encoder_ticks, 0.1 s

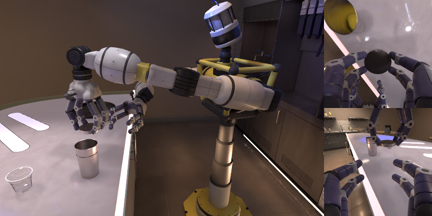R joints 77 33 -84 114 23 -34 149, 784 100 95, 62 74 -26, 77 -64 0, 105, tips 29 -66 235, 29 65 235, -29 65 235, -29 -65 235. L joints 105 6 -91 31 -83 102 -14, 945 207 158, 0 -1 -100, 77 -64 1, 74, tips 31 49 234, 29 -51 234, -29 -52 234, -29 50 234. Torso joints 568. Camera 872 1213 595, -27 -90 -34, -96 29 0
2926,2429,1096,3344,2314,1656,3748,105,29,-66,235,29,65,235,-29,65,235,-29,-65,235,3241,2117,1014,2398,1108,3214,1883,74,31,49,234,29,-51,234,-29,-52,234,-29,50,234,568

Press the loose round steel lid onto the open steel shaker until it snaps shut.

2925,2360,1100,3279,2308,1649,3744,106,29,-66,235,29,66,235,-29,66,235,-29,-66,235,3263,2122,1011,2359,1106,3242,1841,59,30,25,227,29,-15,224,-29,-15,224,-29,15,224,570
